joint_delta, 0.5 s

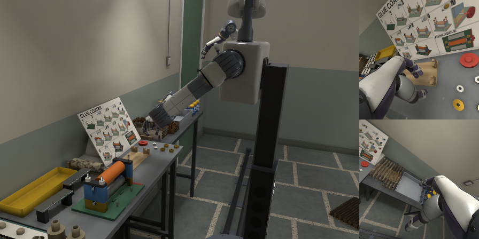R joints 2 70 52 131 86 -112 26, 340 -422 515, 0 0 -100, 100 0 0, 96, tips 15 -12 123, 21 106 124, 4 106 125, -13 107 122, -28 104 102. L joints 47 18 -80 97 13 -105 108, 502 58 129, 1 1 -100, -80 -61 -2, 36, tips 15 -21 124, 23 -72 125, 6 -72 125, -10 -41 66, -21 -39 60. Torso joints 904. Base. Camera -241 1412 701, 37 -88 -30, -91 -40 4

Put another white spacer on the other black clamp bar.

R500500500502501501502500 L478360471293461579522500t500500500m500500500r500500499l500500500 B500500500
